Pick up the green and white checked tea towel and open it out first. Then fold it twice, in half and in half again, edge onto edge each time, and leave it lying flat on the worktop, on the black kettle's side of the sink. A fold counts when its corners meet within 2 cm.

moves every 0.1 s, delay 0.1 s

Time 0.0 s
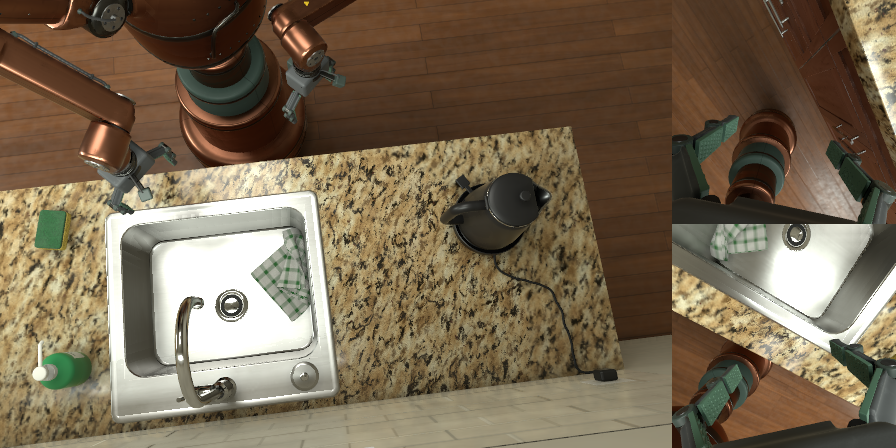C578 R393807335500600501439500421138e343676373 L484830401500600500439500421138e536772475

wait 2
R501499498500501499500
R503498495500503499500e492505497
R506496491500506497500e485510494
R509495487500509496500e479516491
R512494483500511495500e474521488
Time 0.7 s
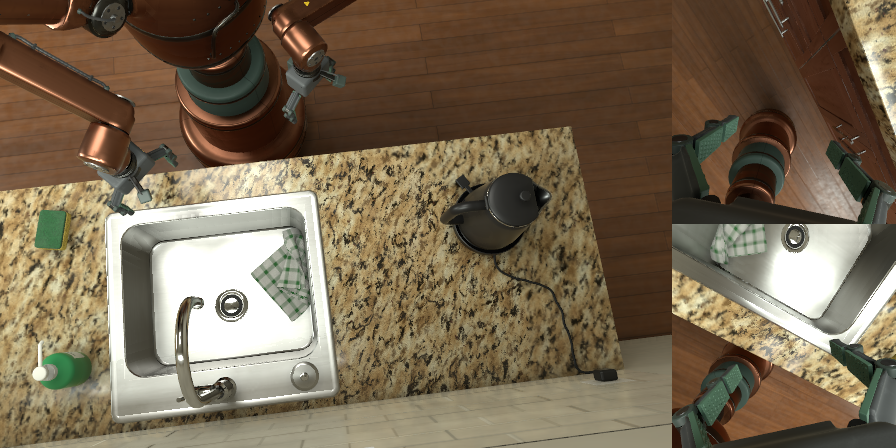C578 R394807334501600501437501422138e342678372 L484830401500600500439500421138e536772474

R514493480500513495500e472527484
R518492477501515494500e470532480
R521492475502517494500e470538476
R524492474503519493500e473544472
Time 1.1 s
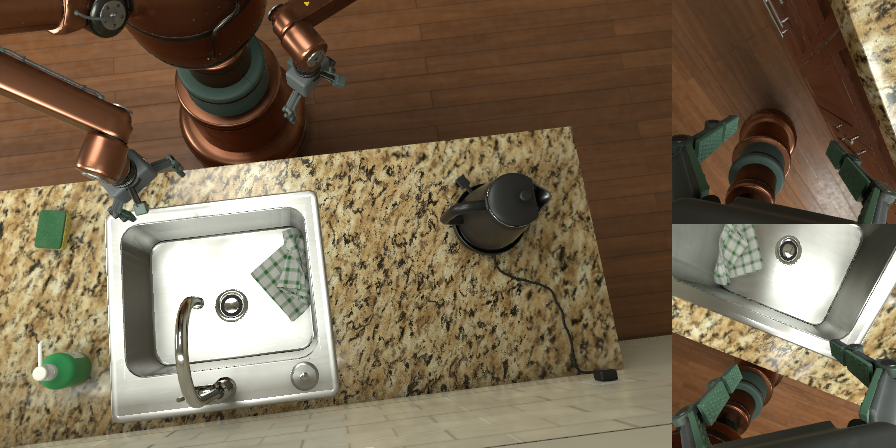C578 R398805328507600500427505432138e333685367 L484830401500600500439500421138e536772474

R528493473504520494500e477549468
R532494473504520494500e484552465
R536494475505520495500e492554462
R540494476505519496500e501554460
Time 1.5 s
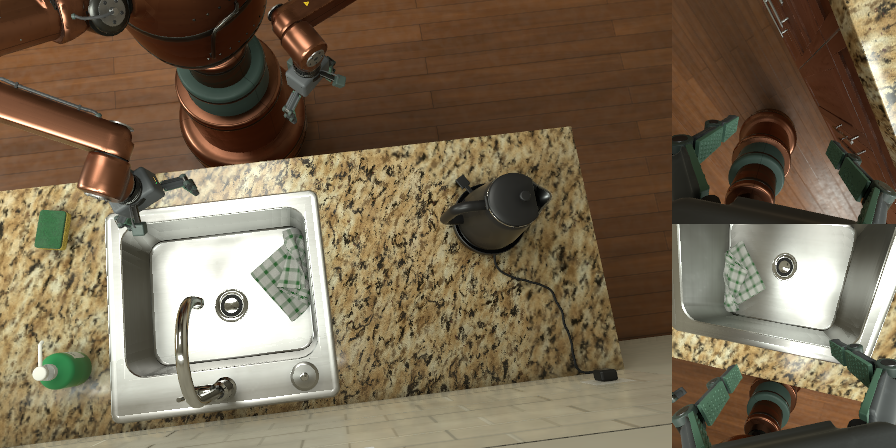C578 R407802320515599502415514450138e325701357 L484830401500600500439500421138e536772474

R544493478505519498500e511553458
R548492481505518499500
R551491484504517500500
R553489488503516501500e538539462
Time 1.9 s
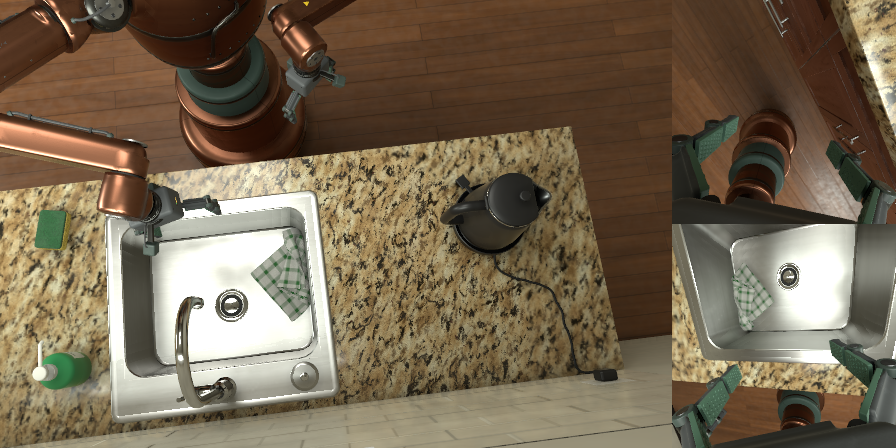C578 R420800312519598505406519470138e327718344 L484830401500600500439500421138e536772475

R554486491502514502500e545532465
R553484494501513503500e549524469
R552482497500512504500e549518474
R548482499499511504500e550512478
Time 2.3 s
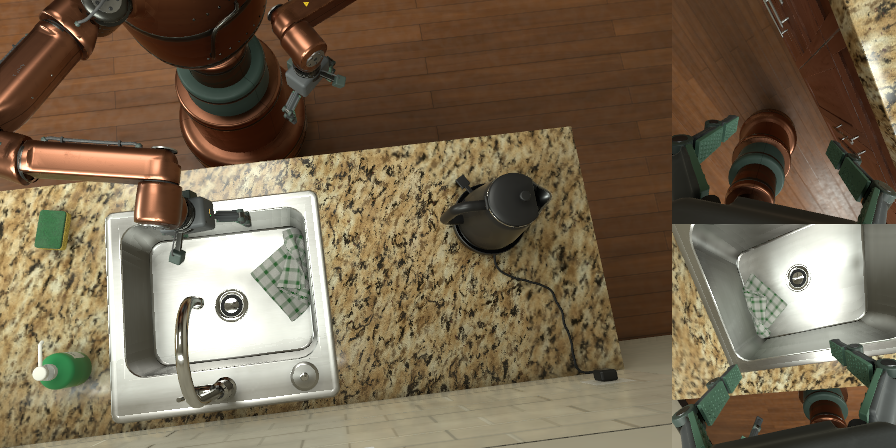C578 R437796309517598506402518487138e341730332 L484830401500600500439500421138e536772474

R543481501498510504500e546507483
R538481502498508503500e542503487
R531483503498507503500
R525486503498505502500
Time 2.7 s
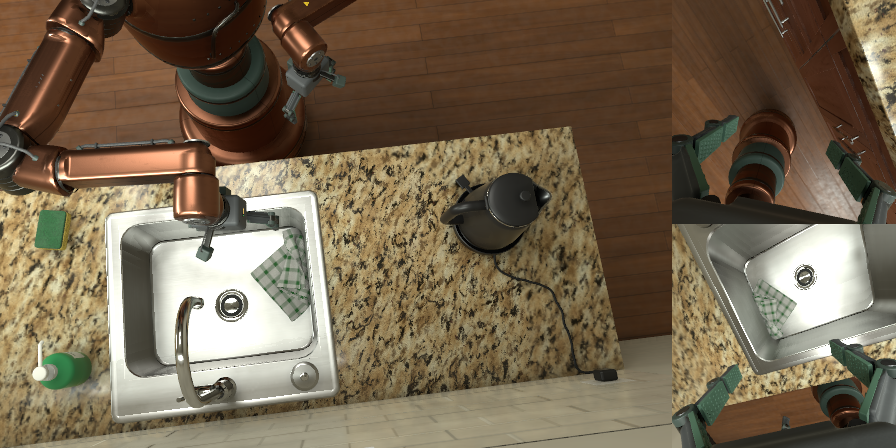C578 R452790309513599503401513499138e356733326 L484830401500600500439500421138e536772474

R518489503498504502500
R512493502
hold
R502498501
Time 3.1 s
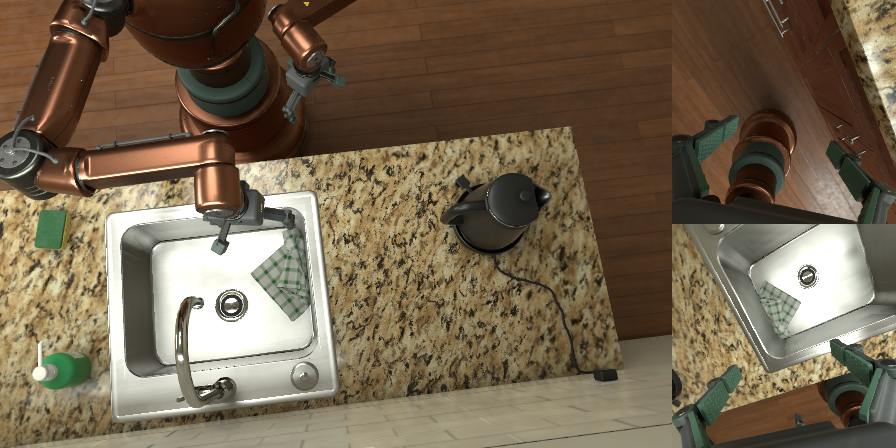C578 R459786310510599500401510504138e365734324 L484830401500600500439500421138e536772474

hold
hold
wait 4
R500500501 L500500501
R500504501e500507499 L500504501e500507500
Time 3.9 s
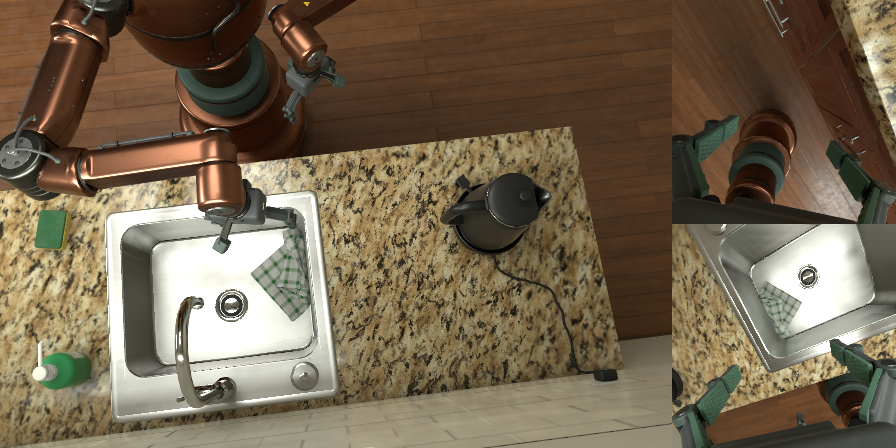C578 R460786310510599500401510504138e365734324 L484830401500600500439500421138e536772474

R500512501e501519498 L500512501e501517499
R500522500e502532496 L500521500e501529498
R501531500e502540495 L500530500e501536498
R501533499e502541495 L500533499e501538498
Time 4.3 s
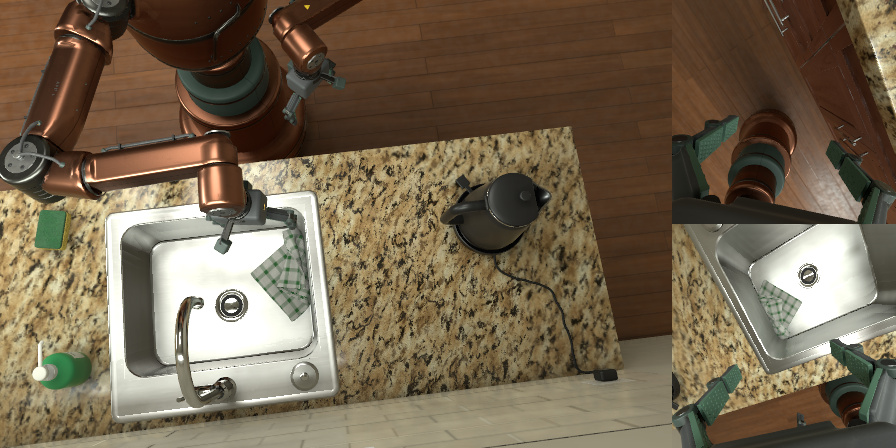C578 R460789310511599500401511504138e365738323 L484833402500600500439500421138e536777474

R500531500e502537496 L500531500e502536498
R500528500e502534496 L500528501e503534497
R500526501e502533496 L500526501e504533496
R500528500e502534496 L500527500e504534496
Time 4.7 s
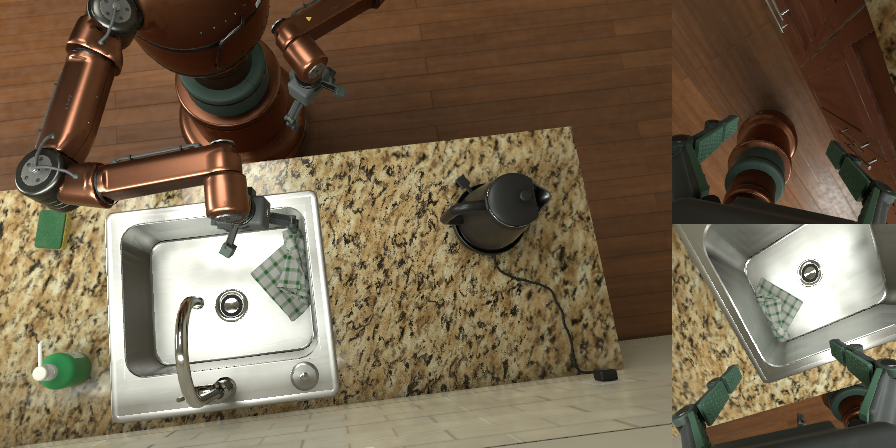C578 R460801310511599500401511504138e366751322 L484844402500600500439500421138e537789474

R500527500e502533496 L500526500e504533495
R500527500e502533496 L500527500e504534495
R500526501e502534496 L500527500e504534495
R499525501e501533496 L500526501e504534495
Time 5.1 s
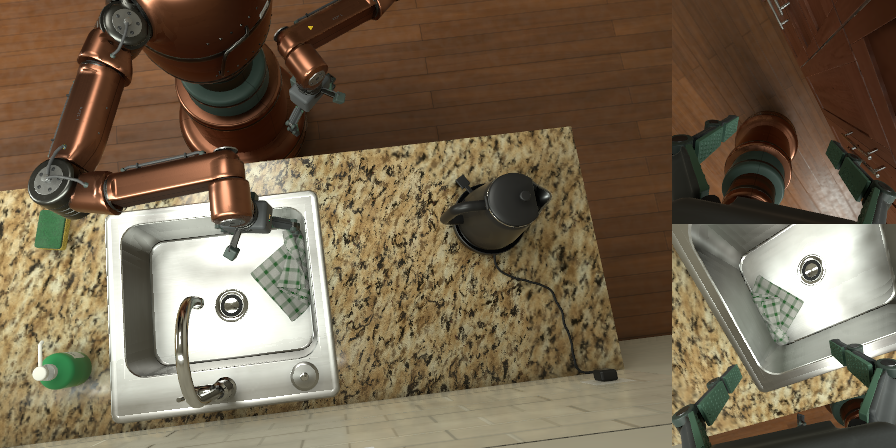C578 R460810310511599500401511504138e366762321 L485853401500600500439500420138e538799472

R499520501e502531496 L500520500e505531494
Re502524497 L499512500e504522494
R499504501
hold
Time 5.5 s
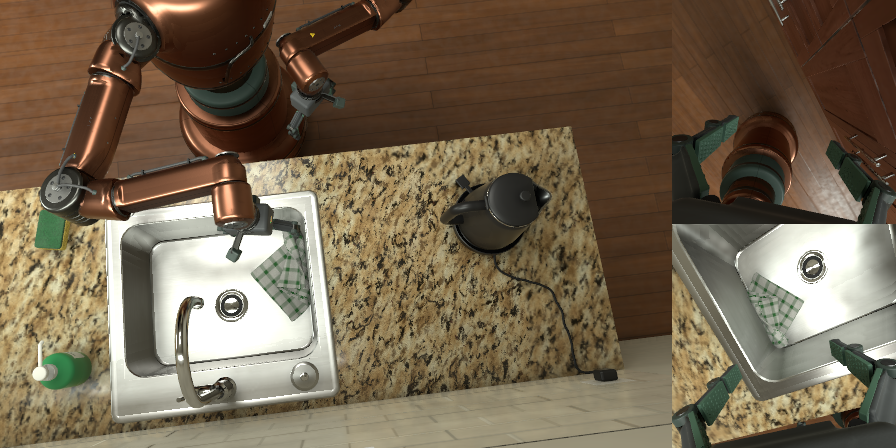C578 R460816310511599500401511504138e366772319 L485860401500600500439500420138e539810471

L499500501
hold
hold
hold
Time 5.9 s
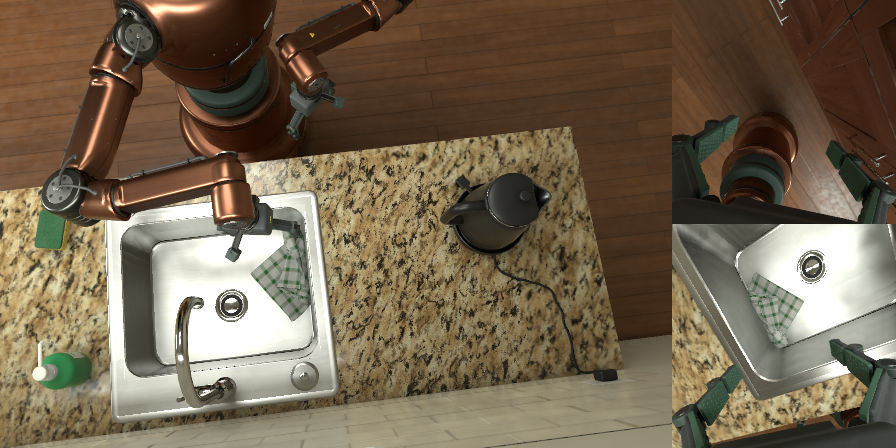C578 R460816310511599500401511504138e367773319 L484860401500600500439500421138e540811470

R502509492500501500460
R503518483500501500460
R505526475500500500460
R506529472499500500460
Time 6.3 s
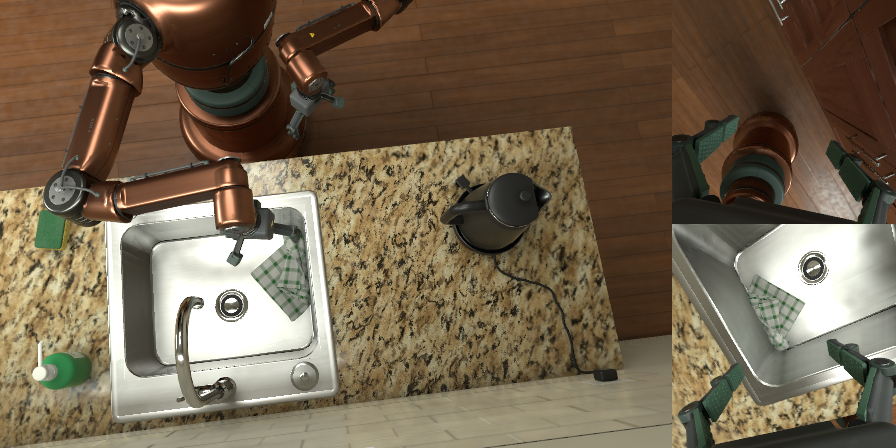C578 R460819307510599500401510505129e367774319 L484860401500600500439500421138e540811470

R506529474499500500460
R506530475499500500460
R507532478499500500460
R508535480499500500460
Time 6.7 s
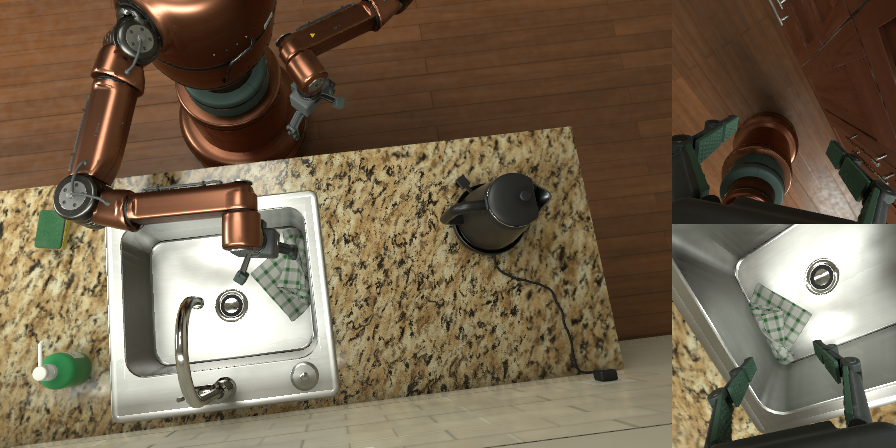C578 R462827299510599500401510504098e370779318 L484860401500600500439500421138e540811470

R509536483499500500460
R510537485499500499460
R510538486500500499460
R509539486500500500461
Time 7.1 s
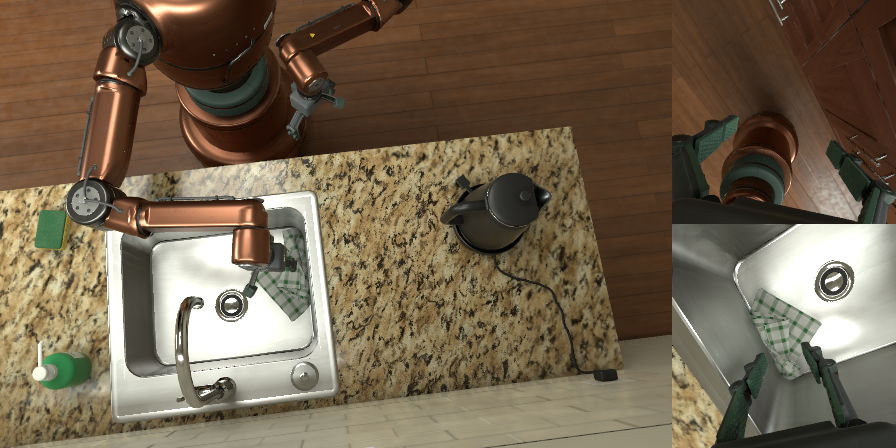C578 R466840292510599500401510504057e373785318 L484860401500600500439500421138e540811470

R509538486
R509536487499500500500
R507526491
R503514495
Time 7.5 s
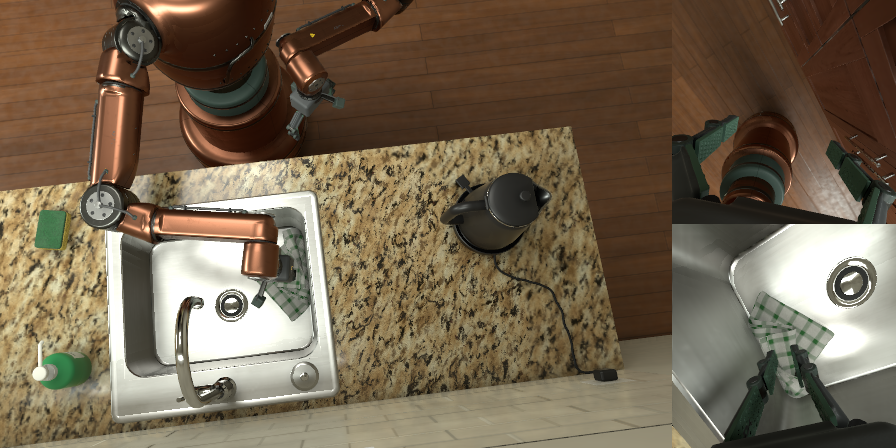C578 R468851288510599500401510504025e377792318 L484860401500600500439500421138e540811470

hold
hold
hold
R500501500
R500503500
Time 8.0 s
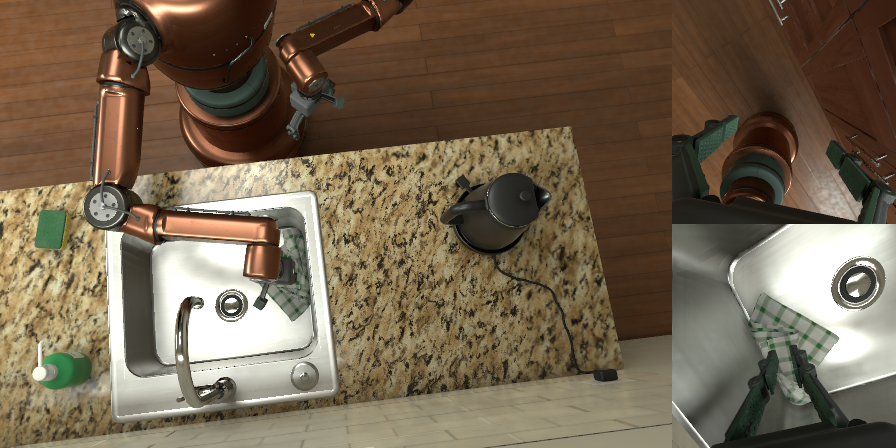C578 R469855287510599499401510504022e378794318 L484860401500600500439500421138e540811470

R500505500
R500506500
R500507500
R500507501
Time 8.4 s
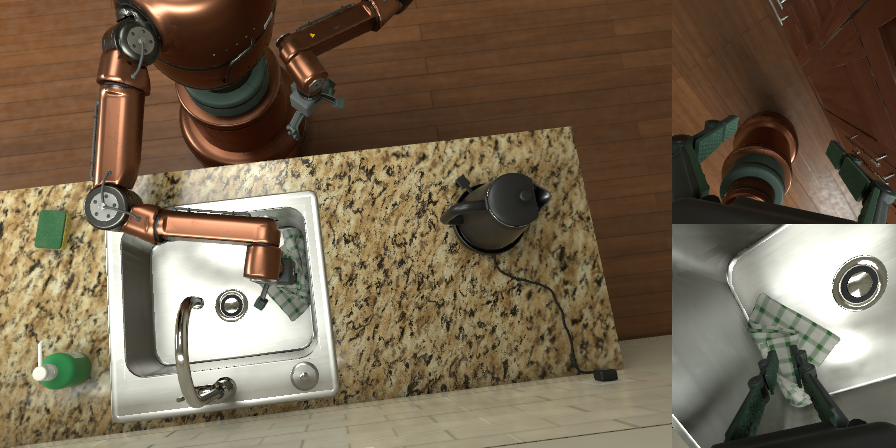C578 R469856287510599499401510504022e378794318 L484860401500600500439500421138e540811470

R500507501
R500507501
R500507500
R500507500
